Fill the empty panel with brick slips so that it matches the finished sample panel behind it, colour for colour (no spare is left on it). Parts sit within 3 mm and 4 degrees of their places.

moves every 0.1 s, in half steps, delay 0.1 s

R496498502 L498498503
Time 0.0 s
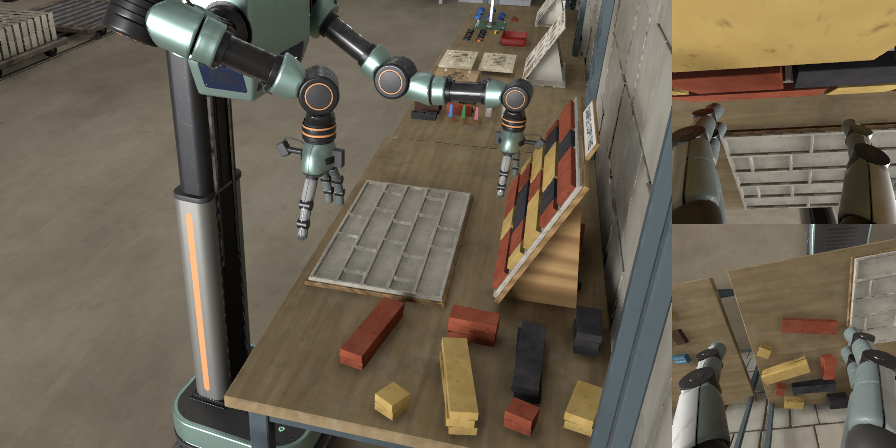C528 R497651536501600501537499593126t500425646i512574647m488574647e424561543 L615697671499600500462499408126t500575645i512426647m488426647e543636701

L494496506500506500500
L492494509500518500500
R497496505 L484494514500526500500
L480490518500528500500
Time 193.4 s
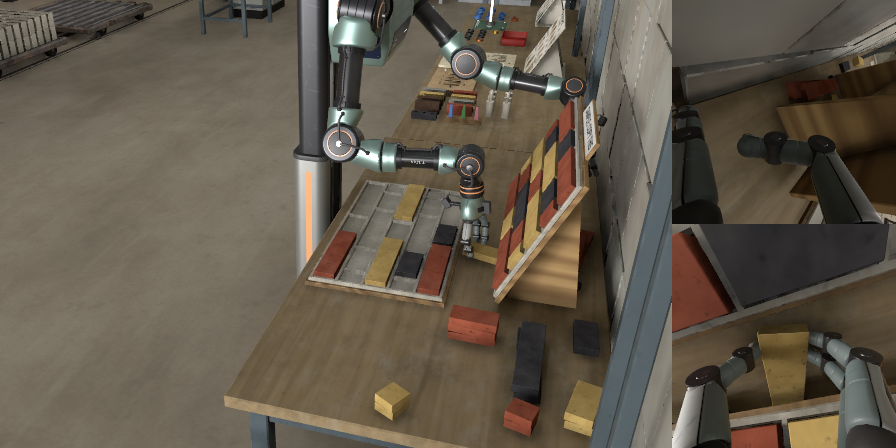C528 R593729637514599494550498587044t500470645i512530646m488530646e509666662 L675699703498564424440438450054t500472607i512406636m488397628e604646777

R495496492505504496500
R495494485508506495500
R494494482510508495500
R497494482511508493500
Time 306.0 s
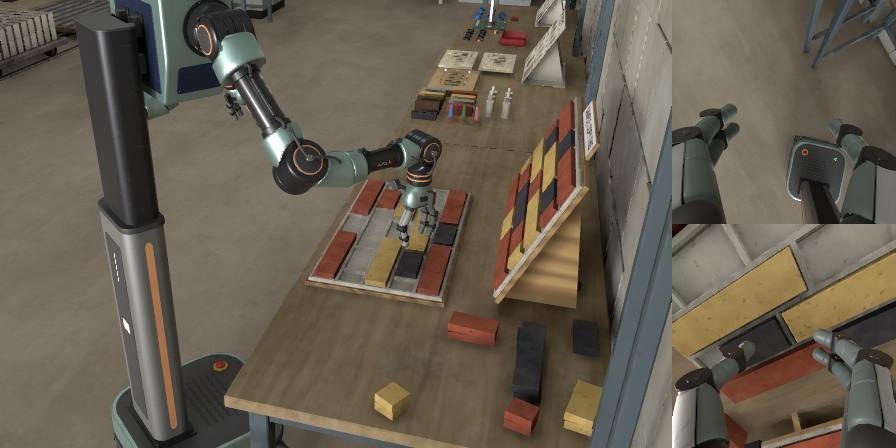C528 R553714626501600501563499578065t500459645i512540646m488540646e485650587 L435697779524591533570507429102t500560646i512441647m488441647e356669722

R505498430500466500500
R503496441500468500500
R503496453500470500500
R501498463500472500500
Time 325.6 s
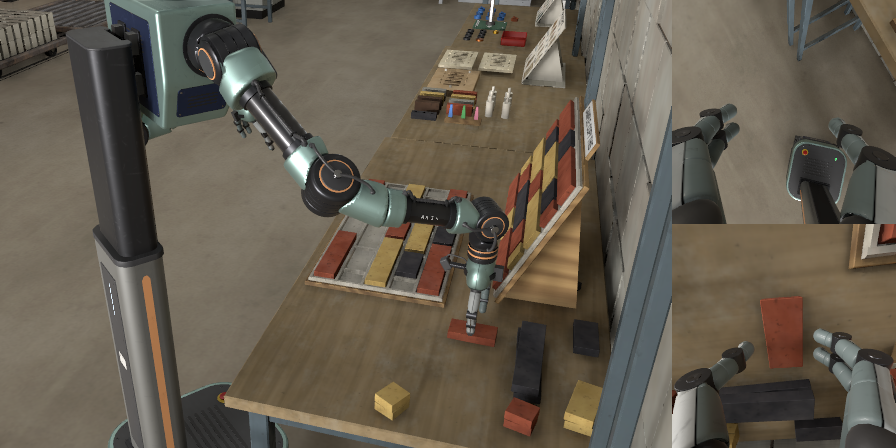C528 R577722552501600501531499595066t500458645i512540646m488541646e502641546 L445697741525591533568507427102t500560646i512441647m488441647e366669685

R496528502
R499526502
R497518501
R499508502
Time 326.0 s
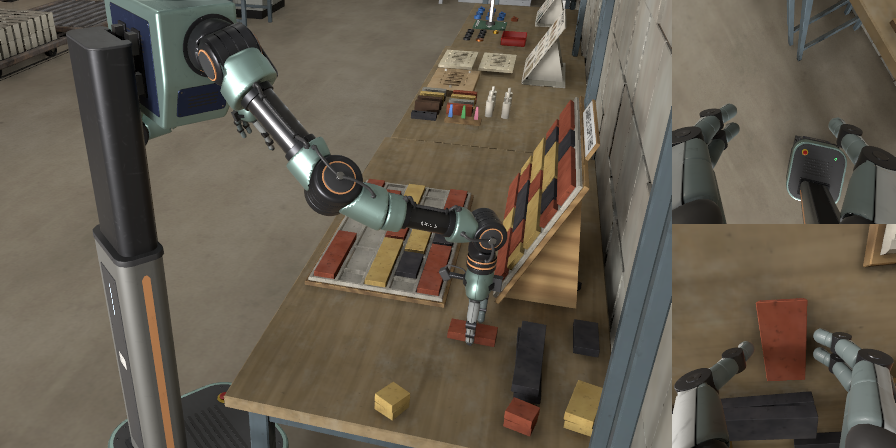C528 R577728553500600502530498595066t500458645i512540646m488541646e503643550 L445697741525591533568507427102t500560646i512441647m488441647e366669685

R497502501
hold
R496498500
hold
Rt500504500i500496500m500496500
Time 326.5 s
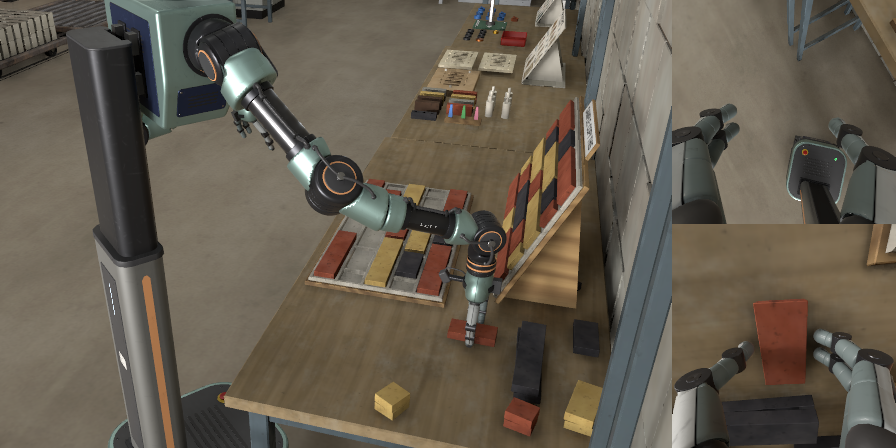C528 R577729553501600501530498595066t500458645i512540646m488541646e503643551 L445697741525591533568507427102t500560646i512441647m488441647e366669685

Rt500512500i500488500m500488500
Rt500512500m500488500
Rt500511500i500489500m500489500
Rt500506499i500496499m500496499
Rt500516495i500488497m500489497
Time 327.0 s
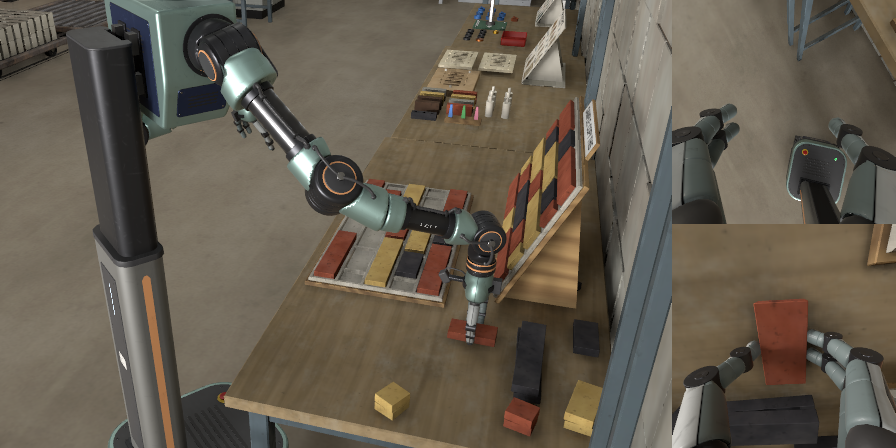C528 R577729553501600501530498595047t500467646i512531647m488531647e503643551 L445697741525591533568507427102t500560646i512441647m488441647e366669685

Rt500527490i500480494m500481494
Rt500527490i500479494m500480494
Rt500529490i500476493m500477494
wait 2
R497486501
R498474499
R498460499
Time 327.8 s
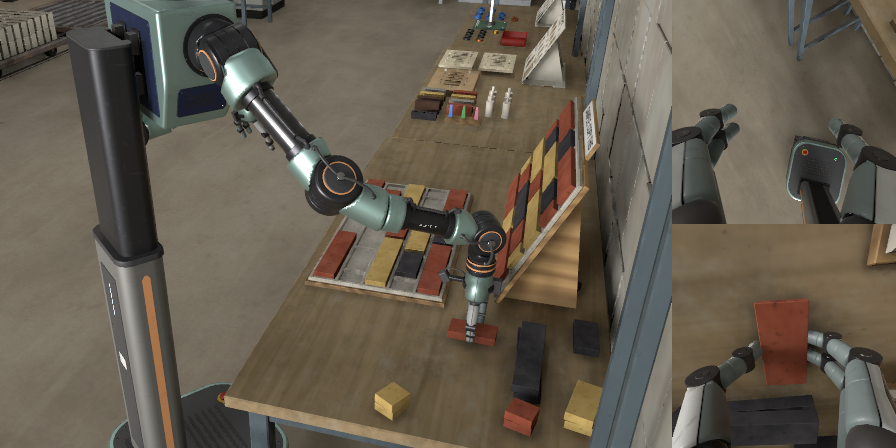C528 R577728553501600501530498595044t500470645i512530646m488530646e503643551 L445697741525591533568507427102t500560646i512441647m488441647e366669685

R495450501500502500500
R481446512500506500500
R469446523500514500500
R454464537500522500500
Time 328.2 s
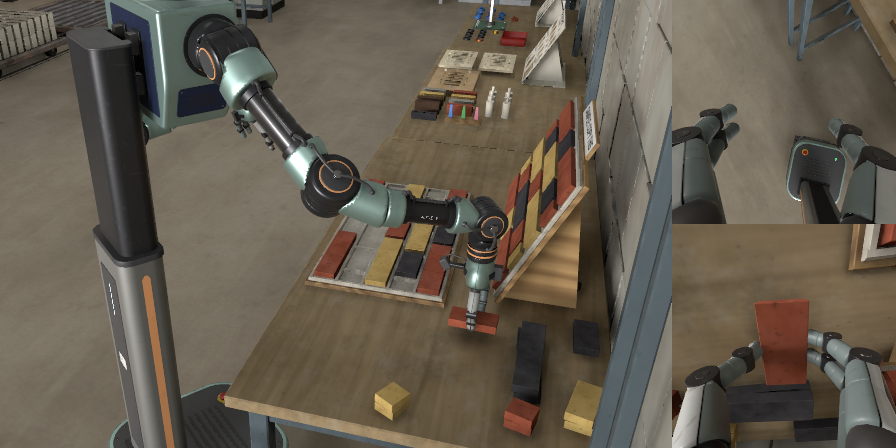C528 R576720553501600501532499595044t500470645i512530646m488530646e500641544 L445697741525591533568507427102t500560646i512441647m488441647e366669685

R444482545500526500500
R441494551502530501500
R444494553502532501500
R450496554502534501500
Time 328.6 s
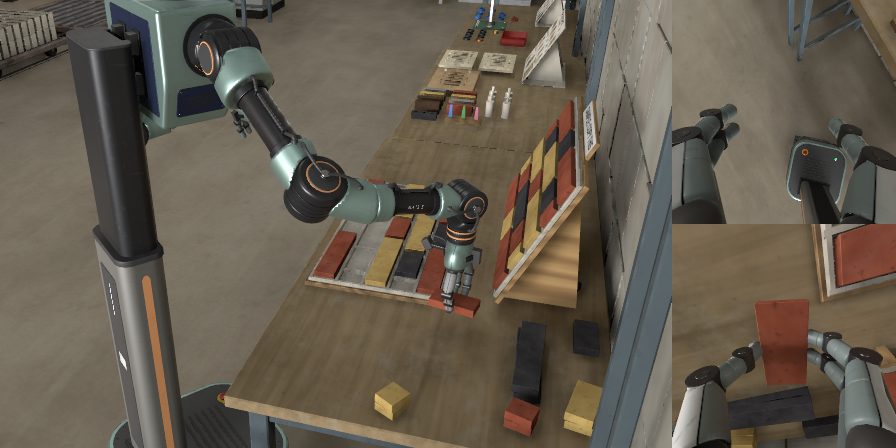C528 R566715562501600501548499588044t500470645i512530646m488530646e494638536 L445697741525591533568507427102t500560646i512441647m488441647e366669685

R452498555500536500500
R454498556500536500500
R457496556500536500500
R454498556502538501500
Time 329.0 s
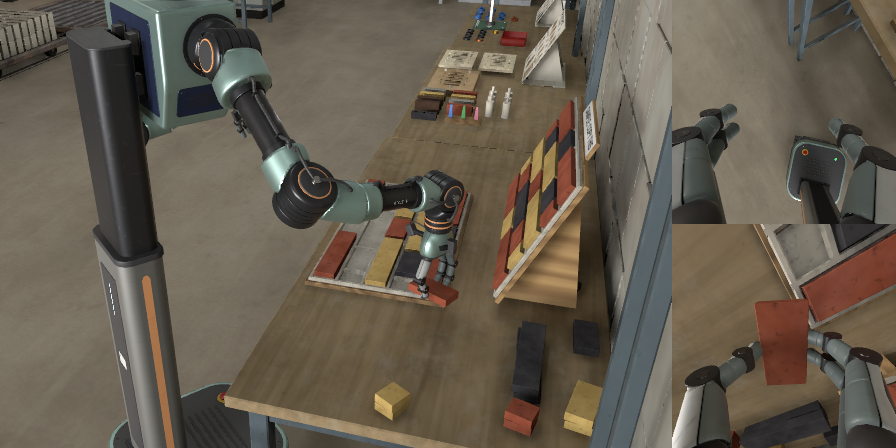C528 R556715574502600500568499573044t500470645i512530646m488530646e490641535 L445697741525591533568507427102t500560646i512441647m488441647e366669685

R454498556502538501500
R454496556500538500500
R454496556500538500500
R455496559500538500500
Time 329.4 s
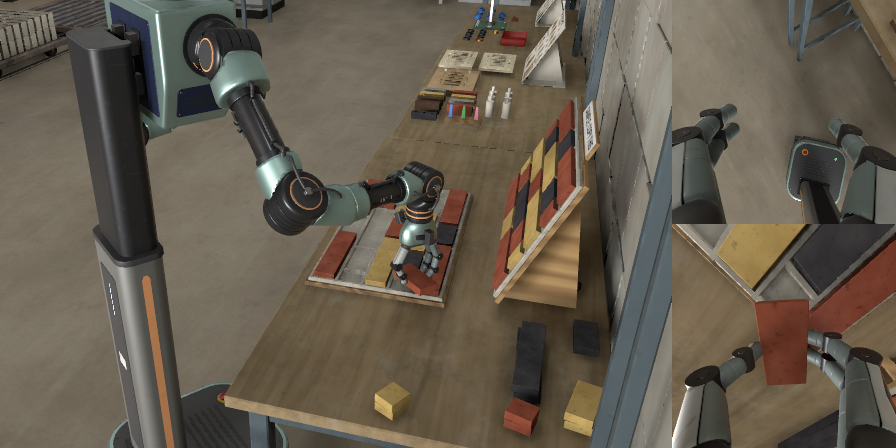C528 R547715586501600500586499552044t500470645i512530646m488530646e485647538 L445697741525591533568507427102t500560646i512441647m488441647e366669685

R456498560500538500500
R456498560500538500500
R454498561502538501500
R456496557500536500500
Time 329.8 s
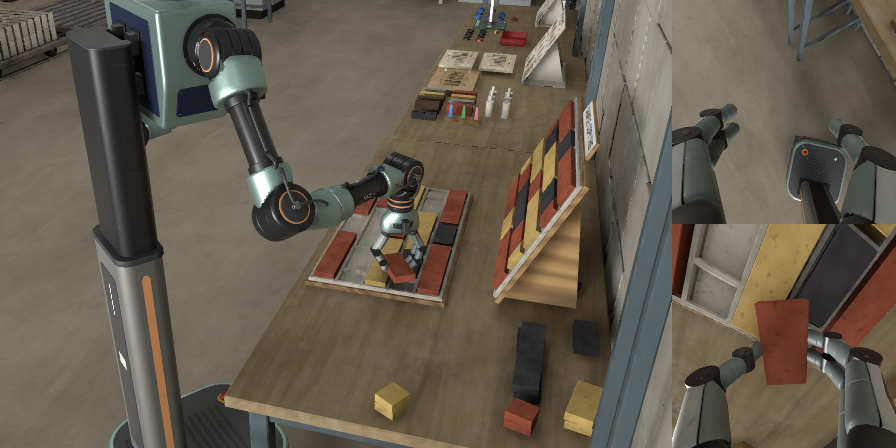C528 R538715598501600500597499526044t500470645i512530646m488530646e478656546 L445697741525591533568507427102t500560646i512441647m488441647e366669685

R455496559500536500500
R456496557500534500500
R455498559500532500500
R455496559500530500500
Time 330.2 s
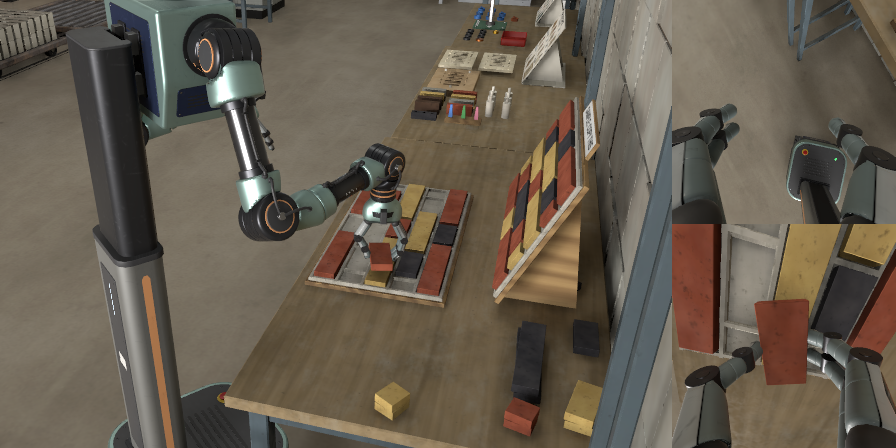C528 R529715611501600500600499500044t500470645i512530646m488530646e470665559 L445697741525591533568507427102t500560646i512441647m488441647e366669685

R456498557500530500500
R463508545500526500500
R473518533500520500500
R485524517500512500500
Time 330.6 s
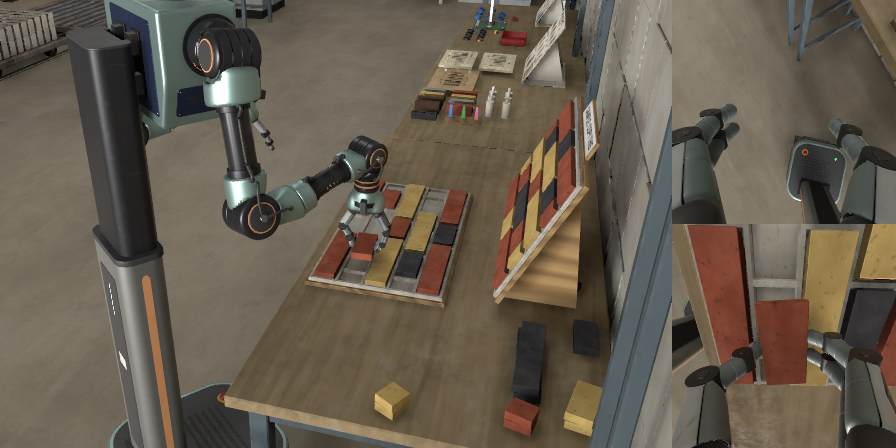C528 R521716622501600499598499479044t500470645i512530646m488530646e460670573 L445697741525591533568507427102t500560646i512441647m488441647e366669685

R494522506
hold
R497502498
hold
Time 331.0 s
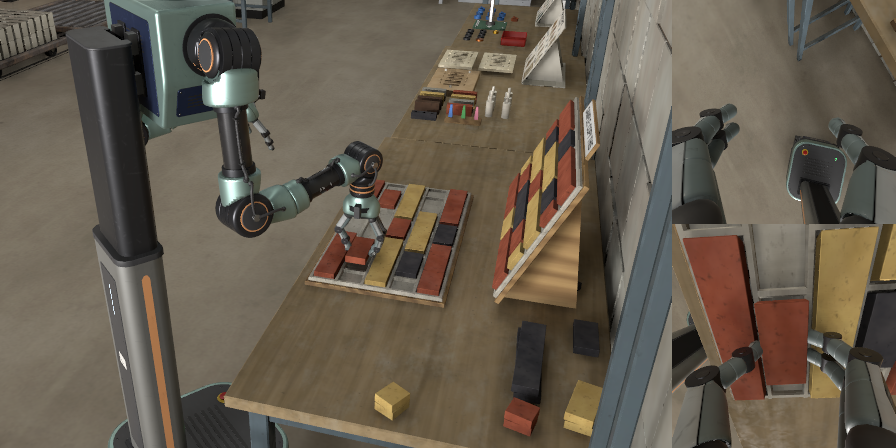C528 R519720625501600499596499474044t500470645i512530646m488530646e456671577 L445697741525591533568507427102t500560646i512441647m488441647e366669685

hold
hold
hold
R501498498
hold
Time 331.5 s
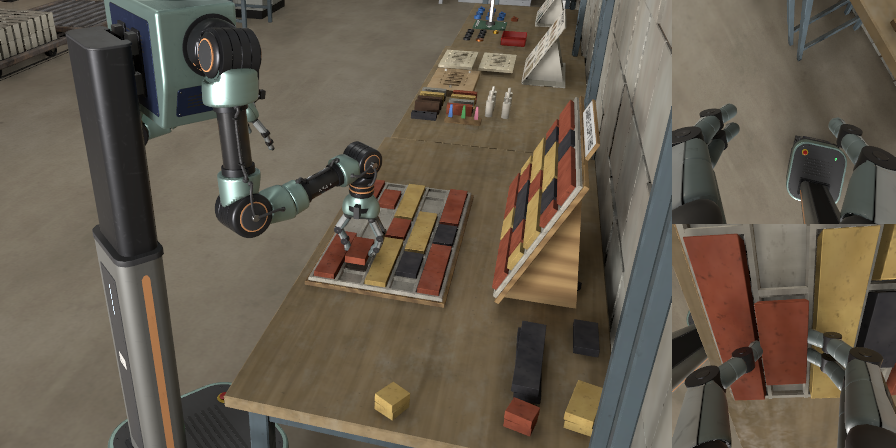C528 R519720624501600499597499474044t500470645i512530646m488530646e456671577 L445697741525591533568507427102t500560646i512441647m488441647e366669685

hold
R498498499
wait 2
R500498500
R502500501
R502504501
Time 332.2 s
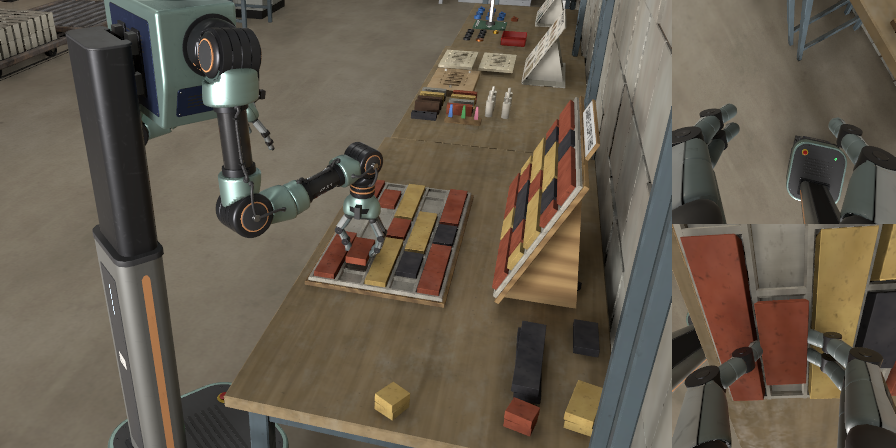C528 R520721624501600499597499474044t500470645i512530646m488530646e456671577 L445697741525591533568507427102t500560646i512441647m488441647e366669685

R500506500
R498504499
hold
hold
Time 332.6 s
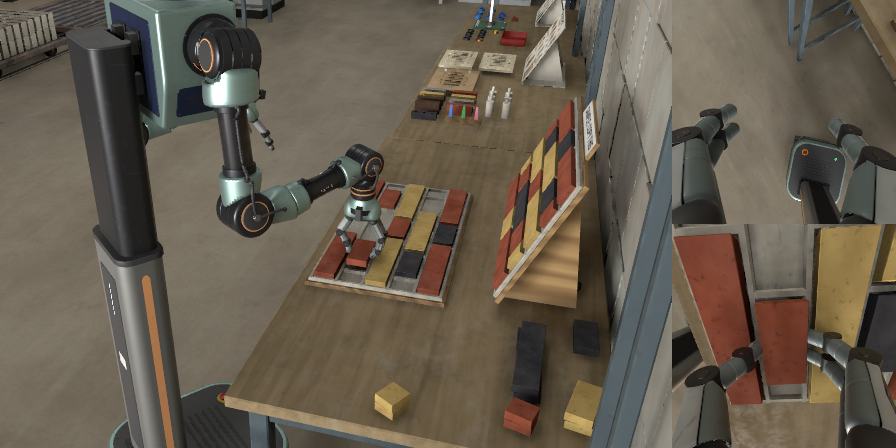C528 R520722625501600499597499474044t500470645i512530646m488530646e457671577 L445697741525591533568507427102t500560646i512441647m488441647e366669685

hold
Rt500514496i500488497m500488497
Rt500501500i500499500m500499500
R498498499t500499500i500501500m500501500
Rt500498500i500503500m500503500
Rt500497500i500504500m500504500
Rt500492500i500508500m500508500
hold
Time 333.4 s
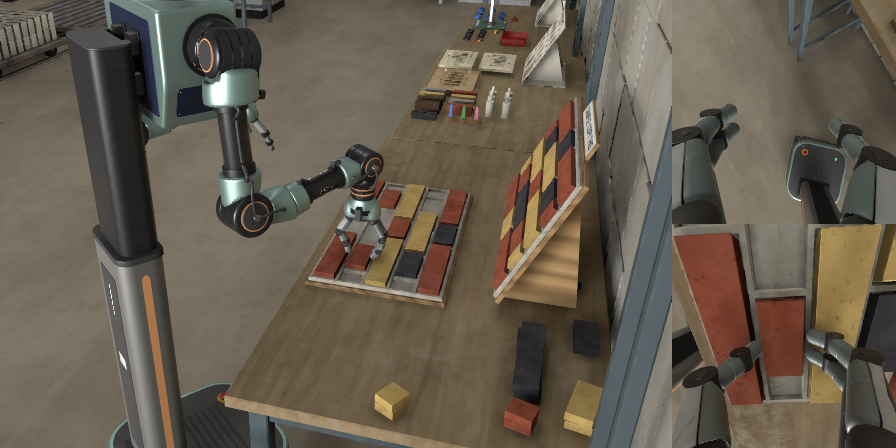C528 R520722625501600499597499474050t500467645i512533646m488533646e457671577 L445697741525591533568507427102t500560646i512441647m488441647e366669685

Ri500505500m500505500
Rm500504500
hold
hold
hold
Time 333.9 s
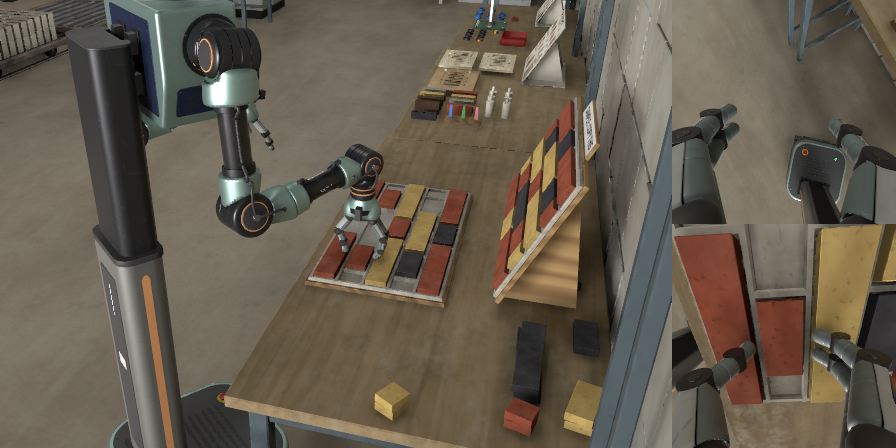C528 R520722625501600499597499474063t500459645i512539646m488540646e457671577 L445697741525591533568507427102t500560646i512441647m488441647e366669685

R498486499i500502500
R499470497
R506454487i500501500
R515448472m500499500
R533462443500502500500
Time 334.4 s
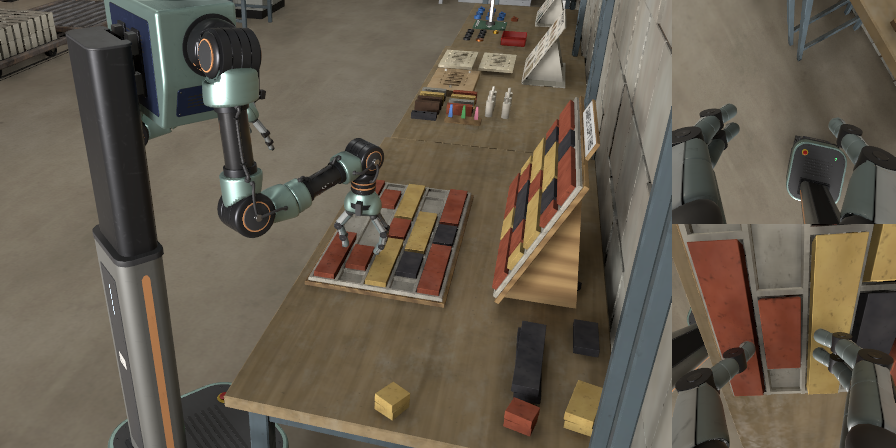C528 R520717624501600499597499474064t500459645i512541646m488541646e458670576 L445697741525591533568507427102t500560646i512441647m488441647e366669685

R549482420i500499500
R554496409
R555500407
R554502409
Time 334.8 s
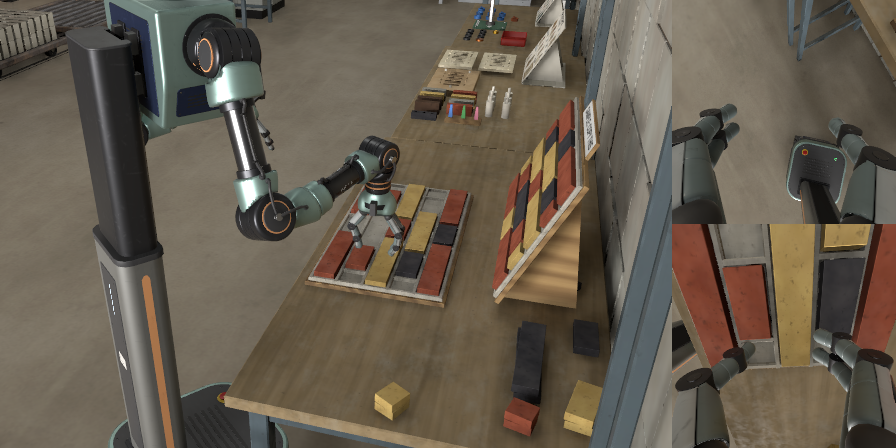C528 R528712612501600499596498473064t500459645i512540646m488540646e471663556 L445697741525591533568507427102t500560646i512441647m488441647e366669685

R554498409
R551496412500502500500
R551496412
R551498409
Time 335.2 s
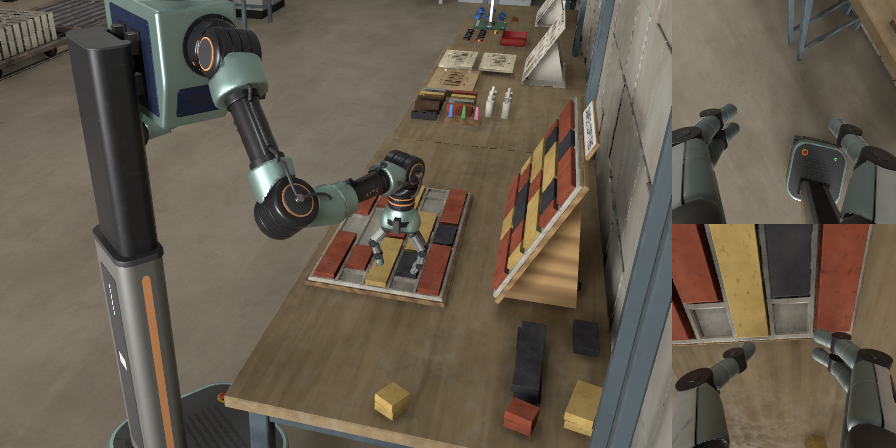C528 R541712591501600499596499473064t500459645i512540646m488540646e483647537 L445697741525591533568507427102t500560646i512441647m488441647e366669685

R552498407
R550496411
R549496413
R541496425
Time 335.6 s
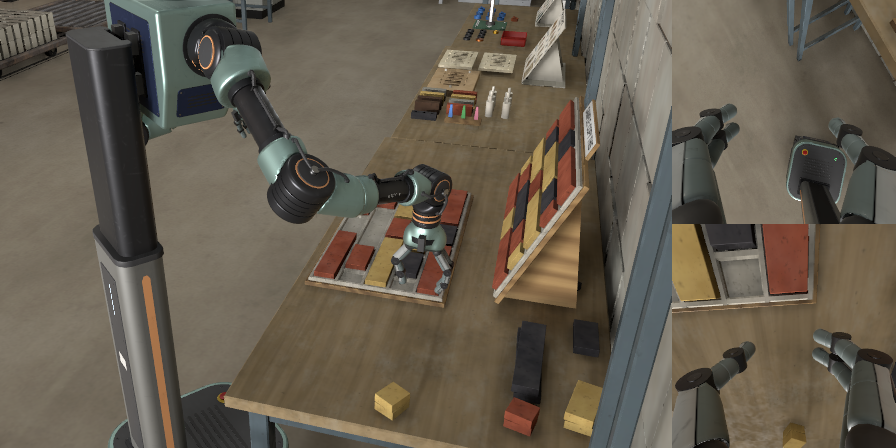C528 R553712572501600499596499472064t500459645i512540646m488540646e490632528 L445697741525591533568507427102t500560646i512441647m488441647e366669685

R537498436499502497500
R526498453
R515498467
R506496483500500500500
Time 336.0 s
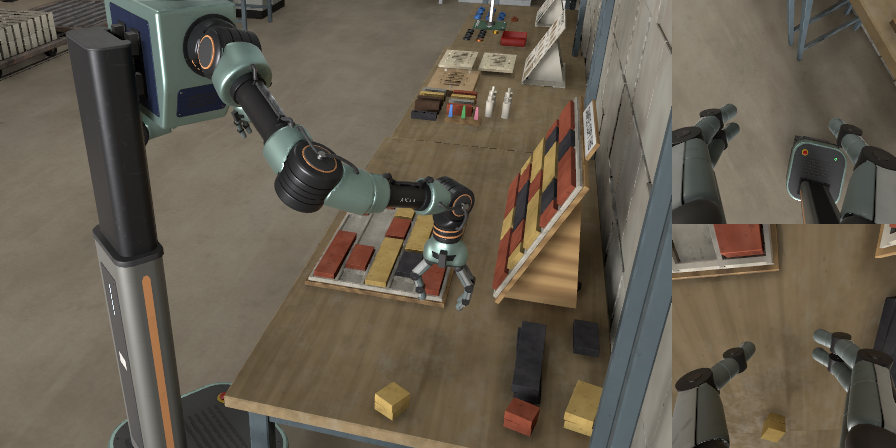C528 R561712558501600500596499471064t500459645i512540646m488540646e493627526 L445697741525591533568507427102t500560646i512441647m488441647e366669685

hold
hold
hold
R497498501
B501499500
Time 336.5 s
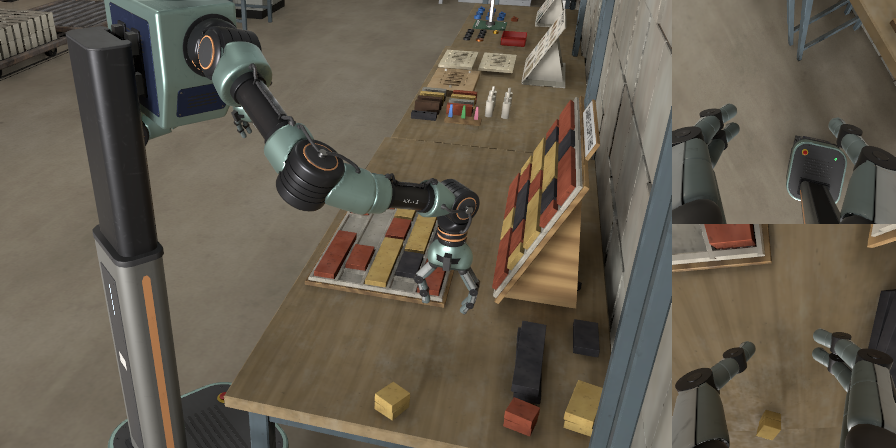C528 R562712556501600500596499471064t500459645i512540646m488540646e493626526 L445697741525591533568507427102t500560646i512441647m488441647e366669685

B505495496
B513488490
B523479483
B533470477
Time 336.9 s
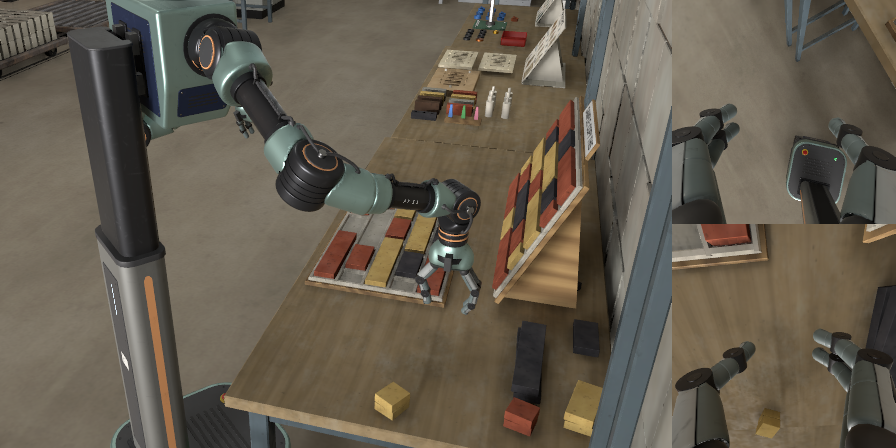C528 R563711553502600499595498470064t500459645i512540646m488540646e495627524 L449697740526591532568507427102t500560646i512441647m488441647e370669685

B540463471
B545458467
B547456465
B548455465
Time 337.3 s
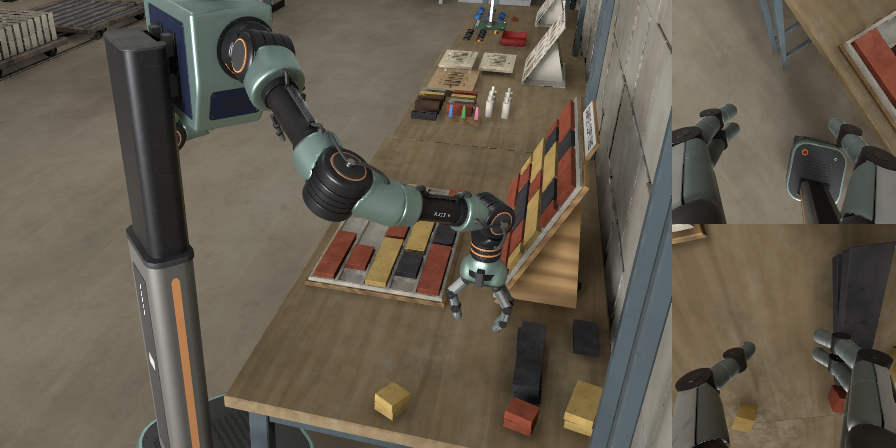C528 R579712538501600499593499463064t500459645i512540646m488540646e507627514 L480697733528591530561507421102t500560646i512441647m488441647e395669685

B546457466
B543460468
B537466472
B530473478
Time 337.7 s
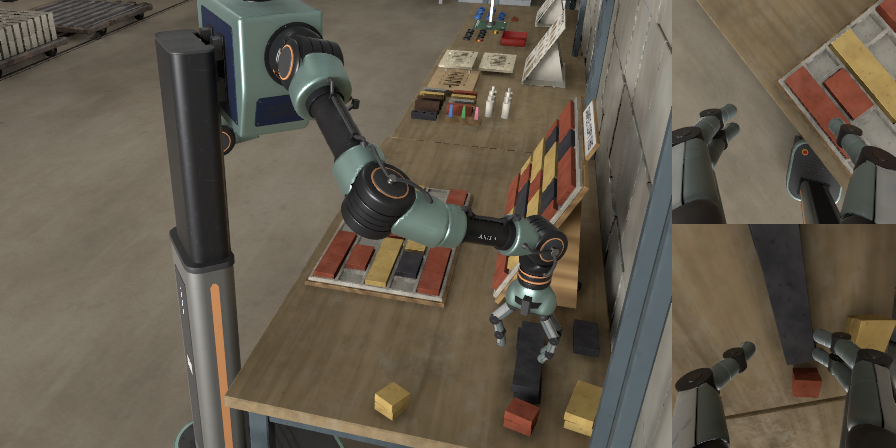C528 R596712516501600499589499454064t500459645i512540646m488540646e522626500 L516697720530591528553508416102t500560646i512441647m488441647e427669681

B522480484
B511490492
hold
hold
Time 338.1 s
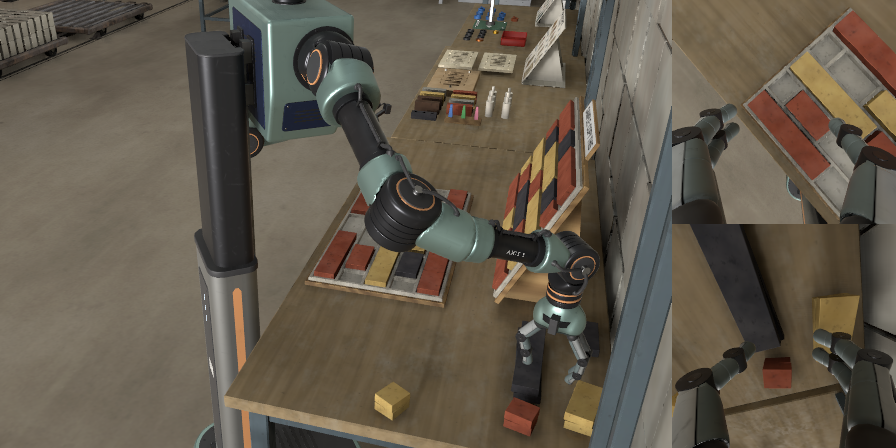C528 R604713505501600500586499449064t500459645i512540646m488540646e529626492 L534697712531591526549508413102t500560646i512441647m488441647e442669679

hold
hold
hold
hold
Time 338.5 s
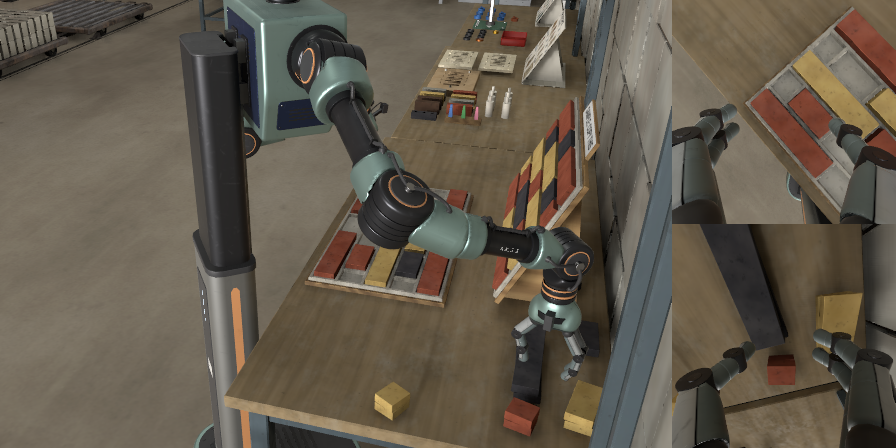C528 R602711506501600499586498450064t500459645i512540646m488540646e528626493 L532697713532591526549507413102t500560646i512441647m488441647e443669678

hold
hold
hold
hold
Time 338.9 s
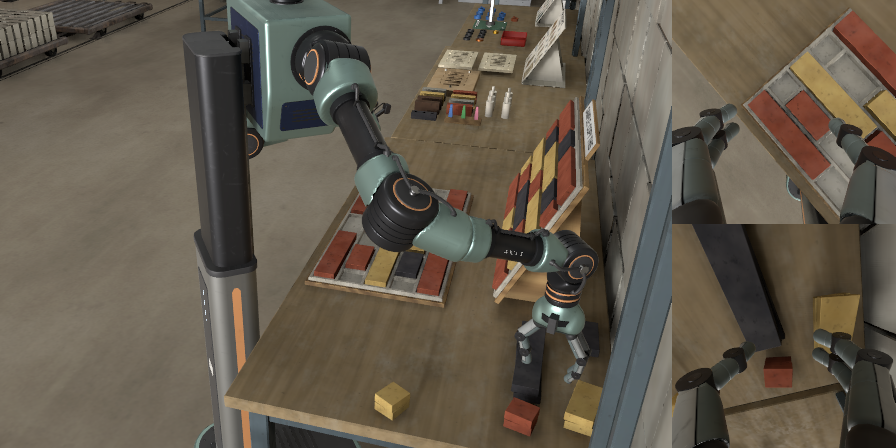C528 R603712505501600499586499449064t500459645i512540646m488540646e529627493 L534697713532591526549508413102t500560646i512441647m488441647e443669678

R513496489
R533496476
R555496463
R566500458
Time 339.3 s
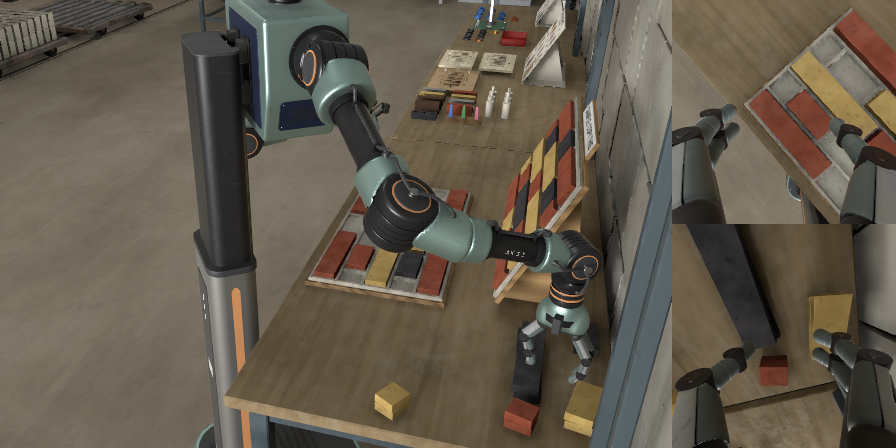C528 R606712503501600499586499450064t500459645i512540646m488540646e530629495 L533697713532591526549507413102t500560646i512441647m488441647e443669678

R553508467
R534512479498498499500
R513508489
hold
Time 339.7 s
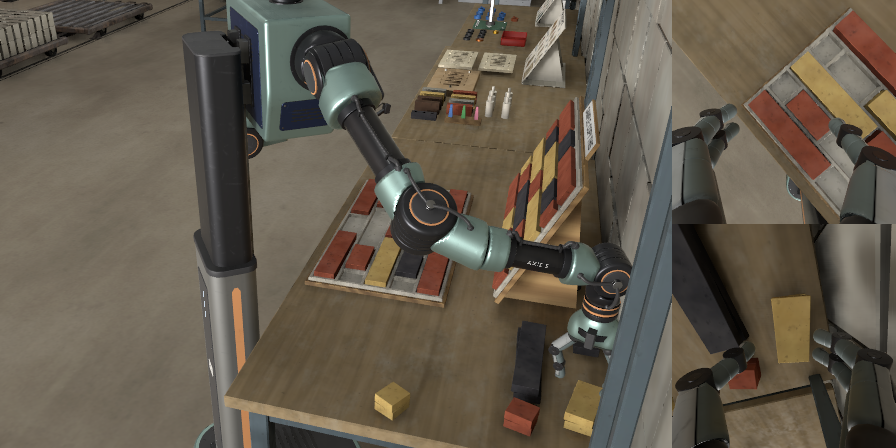C528 R617714496501600500587500450064t500459645i512540646m488540646e541636506 L534697713532591526549507413102t500560646i512441647m488441647e443669678

hold
hold
hold
hold
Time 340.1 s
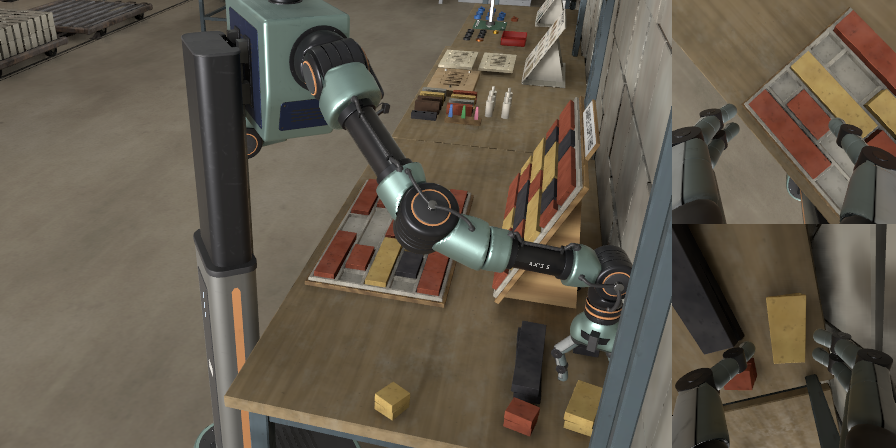C528 R618714495501600499587499450064t500459645i512540646m488540646e541637506 L533697713532591526549507413102t500560646i512441647m488441647e443669678

R498498503
hold
R496496502
hold
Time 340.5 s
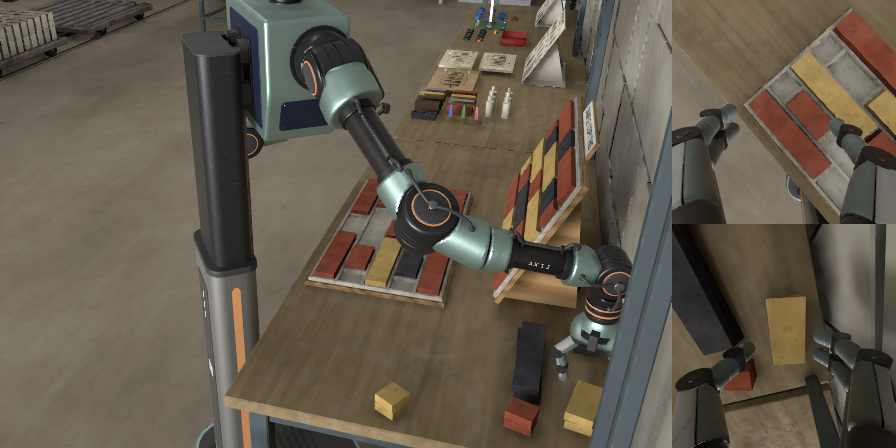C528 R618714496501600499587499450064t500459645i512540646m488540646e541637506 L533697713532591526549507413102t500560646i512441647m488441647e443669678

hold
hold
R500508500
R503518499
R504526500500498500500
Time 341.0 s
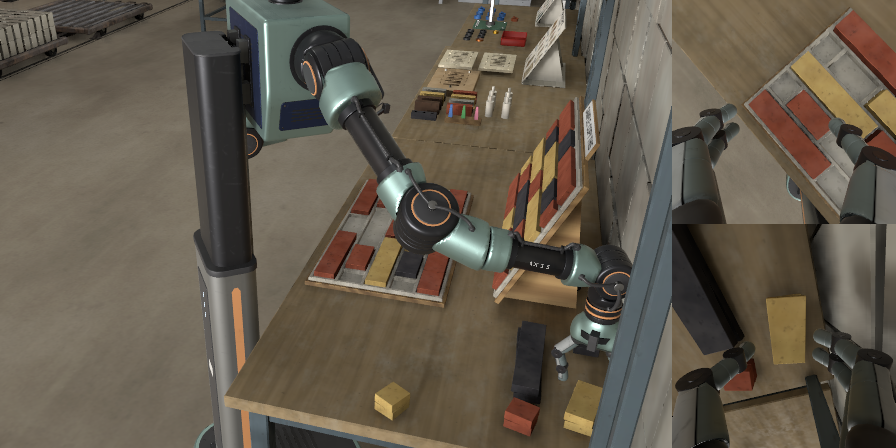C528 R618715496501600499587499450064t500459645i512540646m488540646e542637507 L533697713532591526549507413102t500560646i512441647m488441647e443669678

R504528500
R502530501
R499526502
R497518501
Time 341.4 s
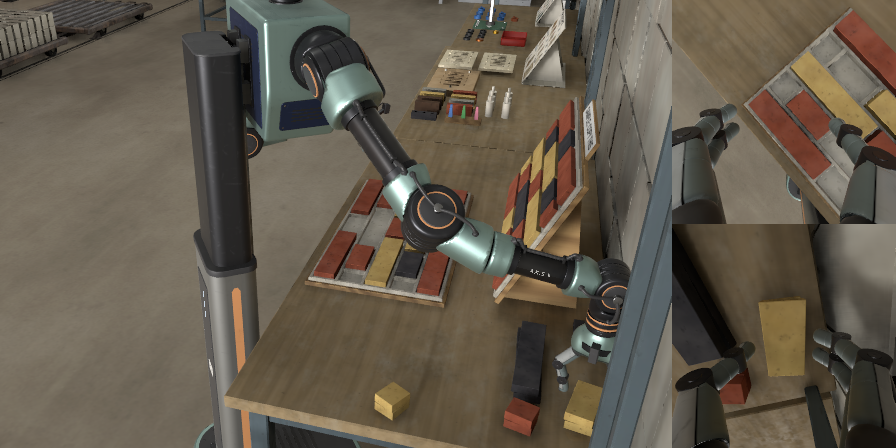C528 R619721495501600500587499451064t500459645i512540646m488540646e545640512 L533697713532591526549507413102t500560646i512441647m488441647e443669678

R497510501
hold
hold
hold
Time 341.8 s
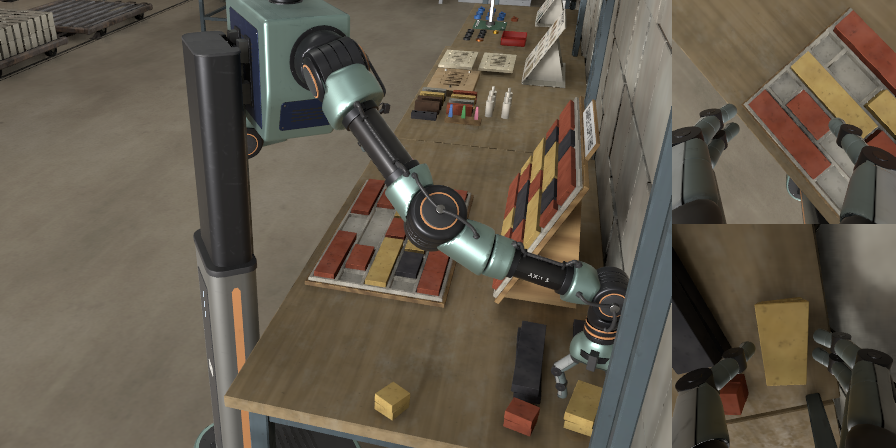C528 R619724495501600499587499451064t500459645i512540646m488540646e546641514 L533697713532591526549507413102t500560646i512441647m488441647e443669678

Rt500508500i500492500m500492500
Rt500512500i500488500m500488500
Rt500512500i500488500m500488500
R497498501t500504500i500497500m500497500
Rt500511497i500492498m500492498
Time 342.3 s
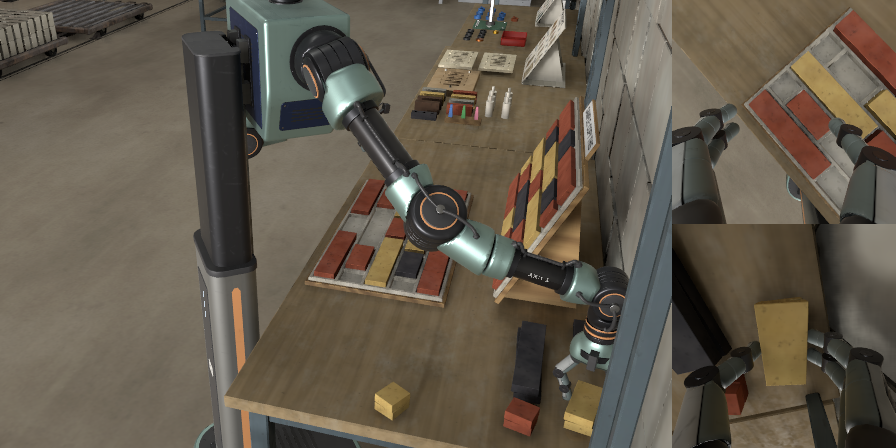C528 R619724495501600499587499451046t500468645i512531647m488532647e546641514 L533697713532591526549507413102t500560646i512441647m488441647e443669678

Rt500523493i500483496m500483496
Rt500528490i500478494m500478494
Ri500479494
Rt500529489i500477493m500476493
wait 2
R497482501
R496466502
R491448504
